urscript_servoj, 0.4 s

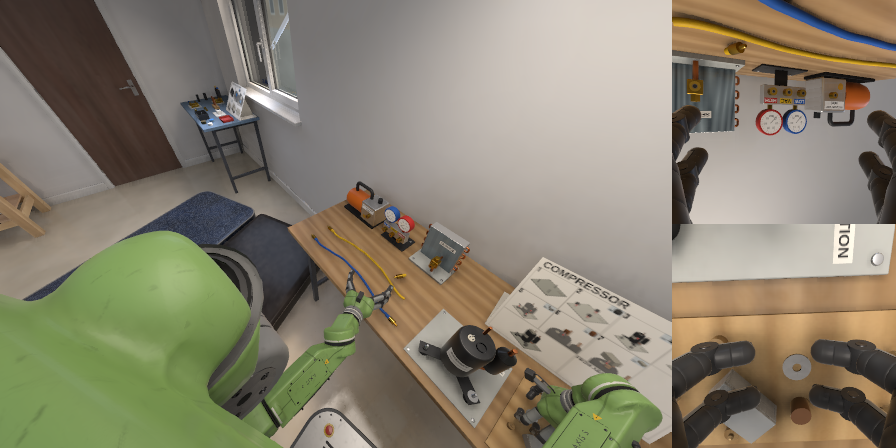R joints 18 3 22 78 138 128 133, 488 -314 34, 3 6 -100, 96 -27 2, 36, tips 18 -26 131, 18 26 130, -18 26 131, -18 -25 130. L joints -8 -39 24 102 -42 -27 -31, 503 214 123, 93 17 -31, -18 98 -1, 126, tips 18 71 147, 18 -71 147, -18 -71 147, -18 71 146. Torso joints 777. Base. Camera 97 50 822, 57 44 -69, 61 -79 0
servoj([0.3167, 0.0573, 0.3810, 1.3591, 2.4119, 2.2333, 2.3141]) # right
rq_move(182) # right
set_thumb([0.018, -0.026, 0.131]) # right
set_index([0.018, 0.026, 0.130]) # right
set_middle([-0.018, 0.026, 0.131]) # right
set_ring([-0.018, -0.025, 0.130]) # right
servoj([-0.1356, -0.6777, 0.4185, 1.7755, -0.7267, -0.4693, -0.5365]) # left
rq_move(1) # left
set_thumb([0.018, 0.071, 0.147]) # left
set_index([0.018, -0.071, 0.147]) # left
set_middle([-0.018, -0.071, 0.147]) # left
set_ring([-0.018, 0.071, 0.146]) # left
set_torso([0.777])
set_base([0.000, 0.000, 0.0000])

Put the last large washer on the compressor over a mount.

servoj([0.3209, 0.1422, 0.2966, 1.3089, 2.4798, 2.1400, 2.6647]) # right
set_middle([-0.018, 0.025, 0.130]) # right
servoj([-0.1357, -0.6785, 0.4174, 1.7773, -0.7293, -0.4687, -0.5342]) # left
set_base([0.000, 0.000, 0.0001])
